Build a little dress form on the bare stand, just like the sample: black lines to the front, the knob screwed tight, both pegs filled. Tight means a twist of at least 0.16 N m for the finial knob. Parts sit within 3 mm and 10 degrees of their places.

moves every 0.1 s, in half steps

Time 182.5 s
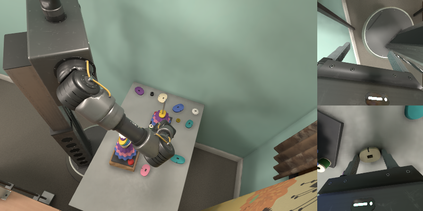C557 R523804368500600500535500406066e518693321 L409825444535593489434516426110e349708455

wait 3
R500500500500500500497
hold
hold
R500486500
R499470498500498500500
R504450484500488500500
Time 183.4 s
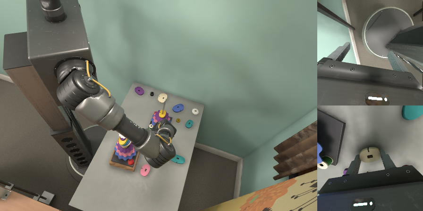C557 R523800368500600500536500407057e518692320 L409825444535593489434516426110e349708455

R508442467500476500500
R510452458500458500500
R510472458500444500500
R510486458501436502500
R512490458501436502500
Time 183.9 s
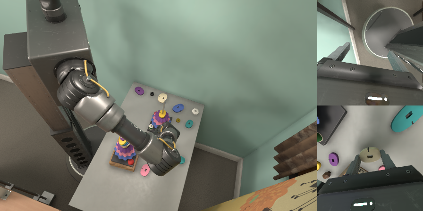C557 R525792358500600500571500430057e521683310 L409825444535593489434516426110e349708455

R512492458500436500500
R509496456500436500500e509470479
R511498456500436500500
R511500456500436500500
R511502456500436500500
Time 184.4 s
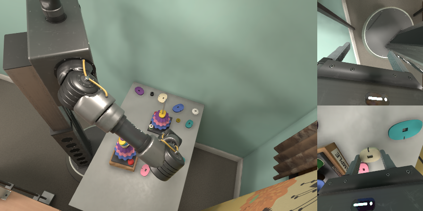C557 R527791348500600500596500472057e523676305 L409825444535593489434516426110e349708455

R512506458500436500500
R511508456500436500500
R511512454500438500500
R514520443500444500500
R516534434500454500500
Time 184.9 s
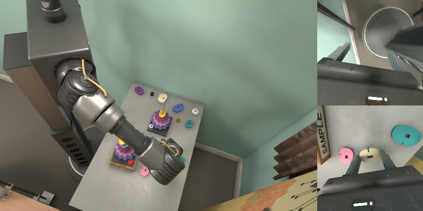C557 R531795334500600500596500529057e522673301 L409825445535593489434516426110e349708455

R511548449500472500500
R505554478
R499542498
R499524502500500500513
hold
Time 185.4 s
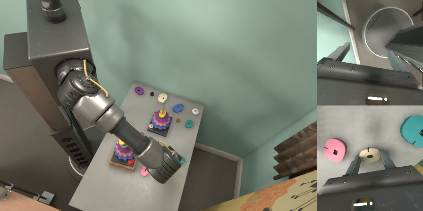C557 R532804330500600500593500537060e520679303 L409825445535593489434516426110e349708455

hold
hold
hold
hold
hold
hold
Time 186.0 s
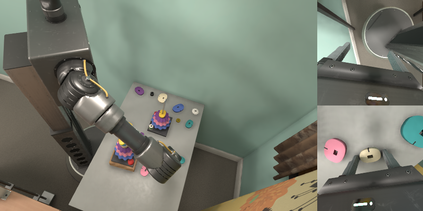C557 R532804330500600500593500537070e520679303 L409825445535593489434516426110e349708455

hold
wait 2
R501486502
R501472502500502500500
R501454502504510501500
R498448501509522502503
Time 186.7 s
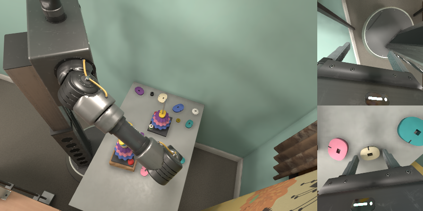C557 R532799330500600501594500534070e521675300 L409825445535593489434516426110e349708455

R497458505520542505500
R498474509528560505495
R500486506534570503500
R502488508537572499490
R503488505538570494500
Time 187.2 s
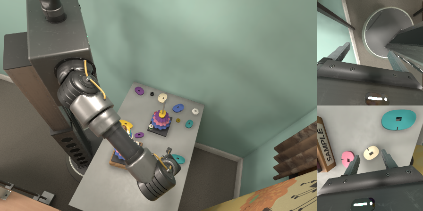C557 R532793332504597524599500486063e512671287 L409825444535593489434516426110e349708455

R503488505536572488497
R505488503533572485500
R505490503530572482500e451516470
R506490498529572476500
R503492497526570474500
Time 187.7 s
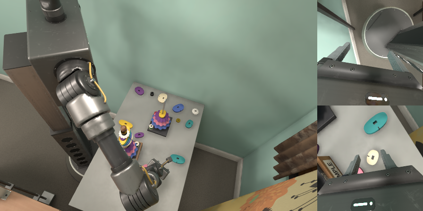C557 R533790333535586538573500432060e499674278 L409825444535593489434516426110e349708455

R502496493522566474500
R502498493516558475500
R498502494509542481500
R499504496505526486500
R499504498502512493500
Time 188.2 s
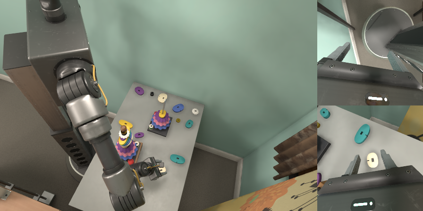C557 R533789331563573527538500408060e490685279 L409825444535593489434516426110e349708455

R500504500
hold
hold
hold
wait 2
R500510500
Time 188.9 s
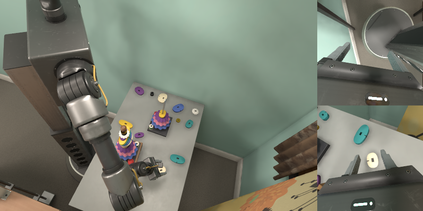C557 R533790331564572526537500407060e490686279 L409825444535593489434516426110e349708455

R498524501498502499500
R498544501
R498556499
R499550498
R498536501
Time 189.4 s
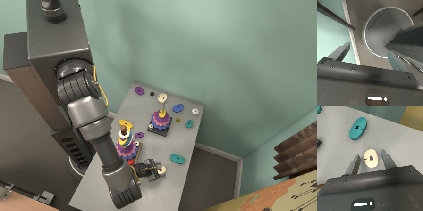C557 R533800331565572525536499407060e488694285 L409825444535593489434516426110e349708455

R498518501
R500508500
hold
hold
hold
R500500500500500500479
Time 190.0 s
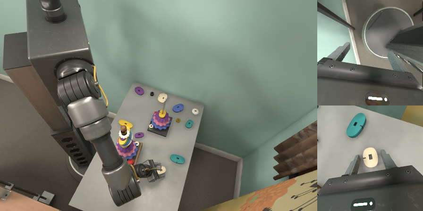C557 R533802331565572524536499407060e487696286 L409825444535593489434516426110e349708455

hold
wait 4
R500500500500500500497
hold
hold
R500486500
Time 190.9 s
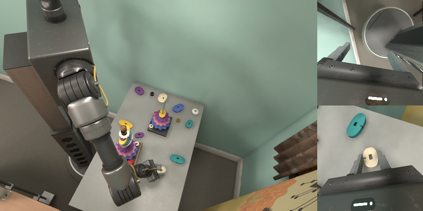C557 R533802331565572525536499407041e487696286 L409825444535593489434516426110e349708455

R498466501
R501432502
R500404506500498500500e521430453
R500380515500492500500
R500368525500484500500
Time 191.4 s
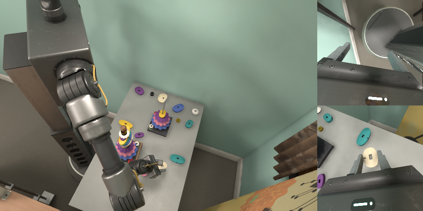C557 R533785332565572525537499407041e491683277 L409825444535593489434516426110e349708455

R500364537502474499500
R499364550502466499500
R496370563502460501500
R496376571501458502500
R499382583500456500500
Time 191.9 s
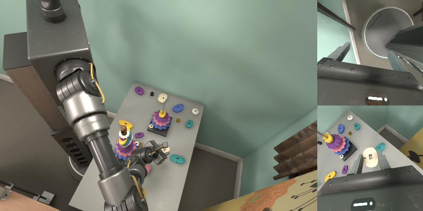C557 R532749346553572544564499423041e492660266 L409825444535593489434516426110e349708455

R497388592500456500500
R496398602502458499500
R496406611501458502500
R495420621501458502500e569496542
R498432625501458502500e585506562
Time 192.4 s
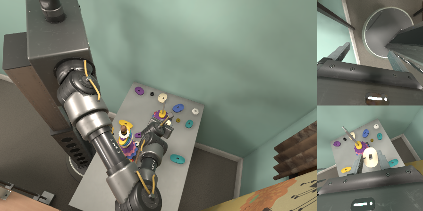C557 R531726373535572560587500450041e500653269 L409825444535593490434516426110e349708455

R498448633500462500500
R498464635500470500500
R499486629500480500500
R499504614
R499514583498496501500
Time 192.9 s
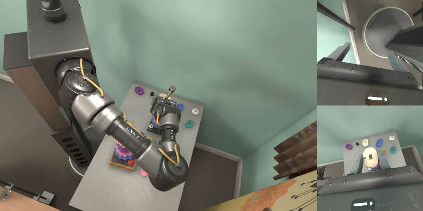C557 R531721401523572566594500467041e522660292 L409825445535593489434516426110e349708455

R499516552
R500510523500500500500
hold
hold
R499500498
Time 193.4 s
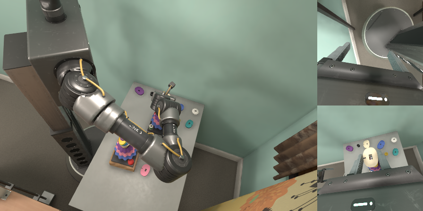C557 R531723408523572565595500468041e526663300 L409825444535593489434516426110e349708455

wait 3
R500500500
hold
hold
R501506502
R499512504
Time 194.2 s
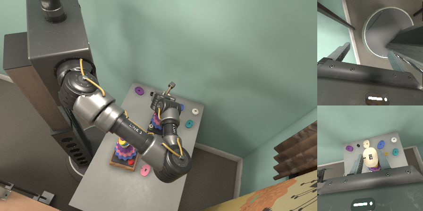C557 R531723408523572565595500468041e526663300 L409825444535593489434516426110e349708455

R499516502
R498518501
R500522500
R500522500e496508501
R500522500
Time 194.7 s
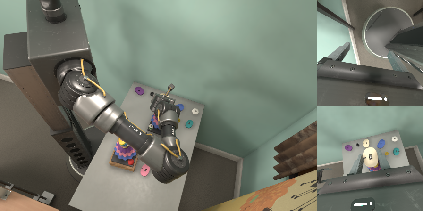C557 R531728408523572565595500468041e525667300 L409825444535593489434516426110e349708455

R500524500
R500538500
R500554500
R500580500
R500598500
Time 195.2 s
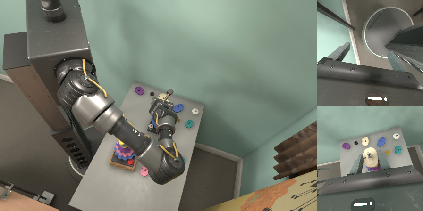C557 R531737408522572565595500468041e522673300 L409825444535593489434516426110e349708455

R500606500
R500600500
R499580498
R499558498
R500532500
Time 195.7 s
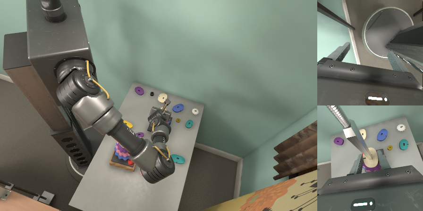C557 R531762408522572566595500468041e516685304 L409825444535593489434516426110e349708455

R500516500500500500513e502504506
R500506500
hold
hold
hold
hold
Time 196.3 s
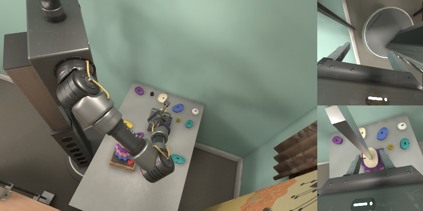C557 R531764408522572566595500468054e516686305 L409825444535593489434516426110e349708455

R496488491
R494474477501500502500
R494448454
R503432441500500500503
R545438453
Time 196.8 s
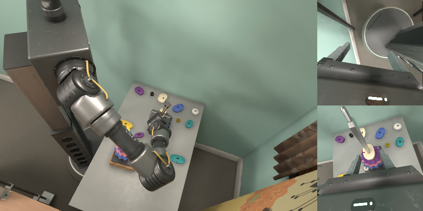C557 R531753399522572565595500468057e515679296 L409825444535593489434516426110e349708455

R594460479498502501507
R631490509487510506500
R640514527474518511503
R636530538465526516500e580482630
R629538540461528518500
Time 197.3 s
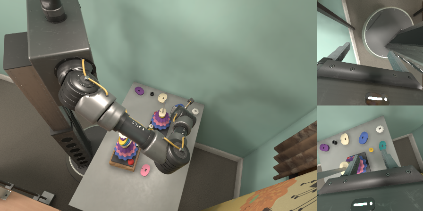C557 R562755403524584549590501456064e527672309 L409825445535593489434516426110e349708455

R618538539465526517500
R601534537471522516500
R574524528482514509500
R547516521490508503500
R523510508
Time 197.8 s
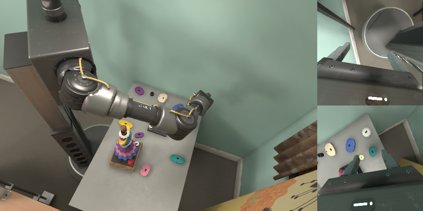C557 R581761410521593532583501444064e536670340 L409825445535593489434516426110e349708455

hold
hold
hold
hold
hold
